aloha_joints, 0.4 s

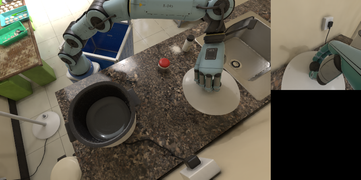R joints -90 37 5 42 -43 79 114, 396 866 176, 10 49 -87, 98 -21 0, 35, tips 18 31 147, 26 84 149, 4 84 150, -14 77 145, -33 80 130. Camera 713 623 649, -39 -13 -91, -26 96 -3
[-1.572, 0.639, 0.090, 0.735, -0.749, 1.386, 1.996, 0.31, 0.018, 0.031, 0.147, 0.026, 0.084, 0.149, 0.004, 0.084, 0.150, -0.014, 0.077, 0.145, -0.033, 0.080, 0.130]

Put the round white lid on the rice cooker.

[-1.530, 0.536, 0.080, 0.788, -0.784, 1.572, 2.088, 0.18, 0.023, 0.071, 0.131, 0.024, 0.058, 0.141, 0.005, 0.068, 0.144, -0.014, 0.077, 0.145, -0.033, 0.080, 0.130]
